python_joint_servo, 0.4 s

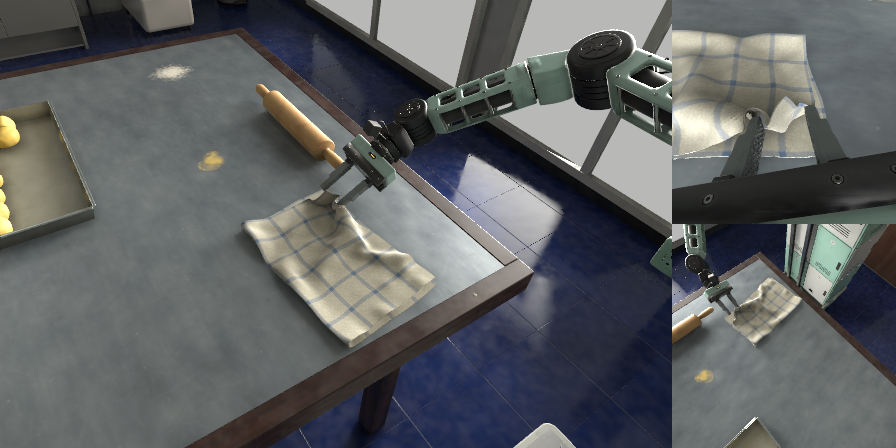R joints 24 93 59 73 -2 36 59, 806 138 34, 0 87 -49, 95 14 26, 42. Torso joints 693. Camera 199 568 665, 58 -42 -69, -55 -84 5
arm.servo_j([0.426, 1.622, 1.024, 1.279, -0.033, 0.632, 1.037])
arm.gripper.move(0.042)
torso.move(0.693)

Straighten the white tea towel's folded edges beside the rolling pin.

arm.servo_j([0.425, 1.622, 1.024, 1.275, -0.033, 0.634, 1.037])
arm.gripper.move(0.052)
